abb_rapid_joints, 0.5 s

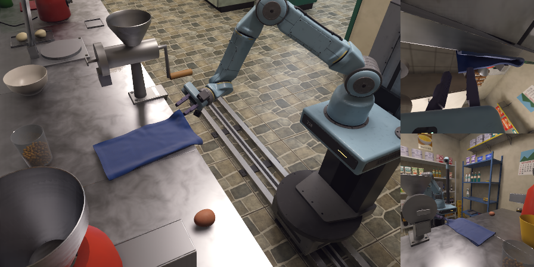R joints 38 53 9 107 -36 -81 5, 659 -182 29, 92 38 -8, -37 78 -51, 30. Torso joints 510. Base. Camera 972 630 711, -31 -67 -67, -91 41 0
MoveAbsJ [37.9,53.2,9.3,107.4,-35.9,-80.8,5.1], vmax, fine, tool0;
g_MoveTo 30.4;
Set_torso [509.6];
Set_base [0.0,0.0,0.0];

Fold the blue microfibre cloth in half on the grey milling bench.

MoveAbsJ [26.3,42.0,-4.2,106.8,-46.0,-67.3,-9.9], vmax, fine, tool0;
g_MoveTo 39.3;
